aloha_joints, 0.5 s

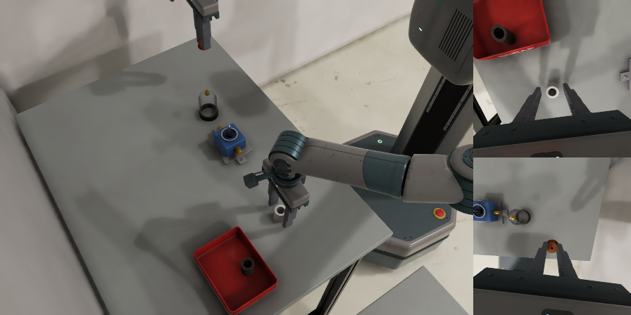R joints 98 47 -91 87 -85 96 -143, 666 -343 158, 0 0 -100, 4 -100 0, 24. L joints 96 29 -108 82 -82 76 54, 694 181 33, 0 0 -100, 4 -100 0, 58. Torso joints 684. Camera 1019 608 1041, -24 -51 -82, -90 44 0
[1.679, 0.499, -1.882, 1.429, -1.440, 1.329, 0.935, 0.45, 1.715, 0.821, -1.583, 1.510, -1.482, 1.671, -2.490, 0.19, 0.684]

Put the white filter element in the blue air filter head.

[1.677, 0.497, -1.883, 1.426, -1.440, 1.328, 0.934, 0.20, 1.715, 0.821, -1.583, 1.510, -1.482, 1.671, -2.491, 0.11, 0.684]
